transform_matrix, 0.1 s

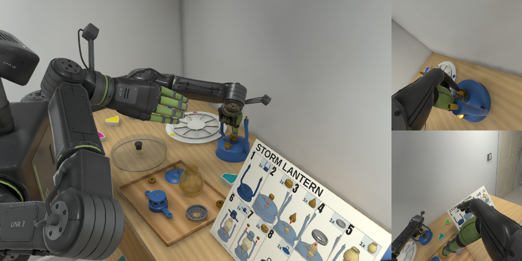R 378 -7 452, 34 73 -60, 91 -41 2, 96, tips 15 -12 123, 21 106 124, 4 106 125, -13 107 122, -28 104 102. L 617 420 88, 0 0 -100, -3 -100 0, 4, tips 16 -34 124, 15 -61 126, 7 -45 68, -9 -41 61, -21 -40 55. Base. Camera 414 -817 870, 5 85 -53, 100 -7 -2
right matrix: 0.233 0.912 0.338 0.378 0.551 -0.410 0.726 -0.007 0.801 0.017 -0.598 0.452; gripper: 0.096; thumb: 0.015 -0.012 0.123; index: 0.021 0.106 0.124; middle: 0.004 0.106 0.125; ring: -0.013 0.107 0.122; little: -0.028 0.104 0.102
left matrix: 0.999 -0.033 -0.002 0.617 -0.033 -0.999 0.002 0.420 -0.002 -0.002 -1.000 0.088; gripper: 0.004; thumb: 0.016 -0.034 0.124; index: 0.015 -0.061 0.126; middle: 0.007 -0.045 0.068; ring: -0.009 -0.041 0.061; little: -0.021 -0.040 0.055
base: 0.000 0.000 0.000

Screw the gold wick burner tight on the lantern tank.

right matrix: 0.233 0.912 0.338 0.378 0.552 -0.410 0.726 -0.006 0.801 0.017 -0.599 0.452
left matrix: 0.999 -0.033 -0.004 0.617 -0.033 -0.999 0.001 0.420 -0.004 -0.001 -1.000 0.087; gripper: 0.000; thumb: 0.013 -0.047 0.120; index: 0.018 -0.047 0.121; ring: -0.009 -0.041 0.062
